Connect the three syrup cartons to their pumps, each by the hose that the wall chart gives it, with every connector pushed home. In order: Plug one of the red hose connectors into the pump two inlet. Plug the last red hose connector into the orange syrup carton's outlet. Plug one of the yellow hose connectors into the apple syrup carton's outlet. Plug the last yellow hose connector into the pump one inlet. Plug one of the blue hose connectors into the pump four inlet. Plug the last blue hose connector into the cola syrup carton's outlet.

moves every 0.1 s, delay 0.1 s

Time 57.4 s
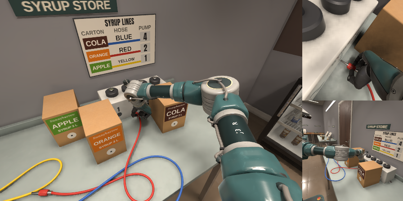C537 R480634385460592499576534556002t520535606i518561607m506545563r490543556l478541551e549560329 E470536

R506498489
R503498493
R501500496
hold
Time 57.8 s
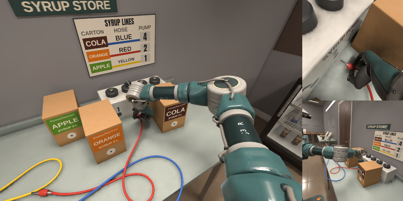C536 R482633382460592499576534556002t520535606i518561607m506545563r490543556l478541551e552560328 E470536

hold
hold
R501499502497500498500
R502499505494500496500
R502499505493501495500
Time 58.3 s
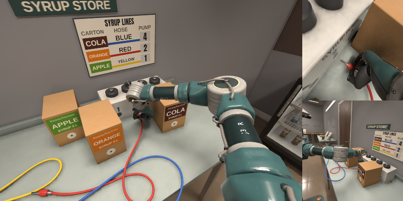C536 R482634383462592496577534555002t520535606i518561607m506545563r490543556l478541551e549560329 E470536

R501499504494501496500
R500498503496500497500
R499498502499500499500
R497498503
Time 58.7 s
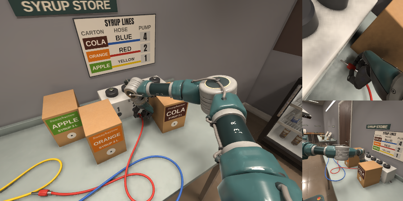C536 R483634385466594489579534551002t520535606i518561607m506545563r490543556l478541551e545560329 E470536

R497499504
R496499505
R495499506
R496499505
